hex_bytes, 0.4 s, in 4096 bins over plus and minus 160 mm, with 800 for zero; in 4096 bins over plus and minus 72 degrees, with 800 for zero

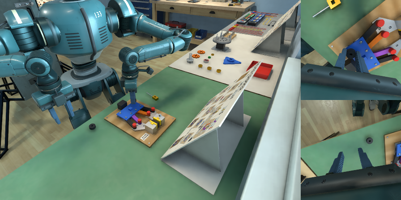R -320 415 451, 0 100 0, 68 0 74, 41. L -90 476 627, 0 100 0, 5 0 -100, 25. Base. Camera 1352, -1 61 79, 100 2 0

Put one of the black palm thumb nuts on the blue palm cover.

800800800800800800A128007FB8257FC7FF800E23800800800
